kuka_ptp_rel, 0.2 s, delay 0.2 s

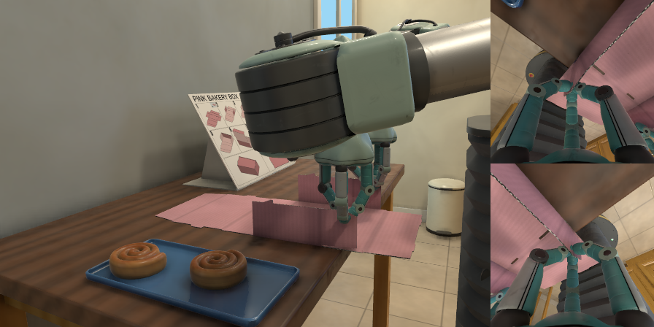R joints 100 33 -110 124 -115 83 45, 393 -111 860, 0 5 -100, -93 -36 -2, 0, tips 0 -6 145, 9 4 143, -4 3 145. L joints 76 34 -80 125 -137 117 29, 390 109 861, 0 -6 -100, 94 -35 2, 0, tips 0 5 145, 8 -5 144, -5 -4 145. Torso joints 306. Base. Camera 224 719 1067, 49 -85 -18, -87 -49 -4

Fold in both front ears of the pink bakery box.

R: PTP_REL {A1 -0.95, A2 -1.45, A3 1.91, A4 -2.85, A5 0.05, A6 2.24, A7 18.09}
R: GRIP(13.4)
L: PTP_REL {A1 -1.78, A2 -2.27, A3 3.28, A4 -2.50, A5 -3.45, A6 4.02, A7 16.32}
L: GRIP(13.2)
SET_torso({t1 -2.1})
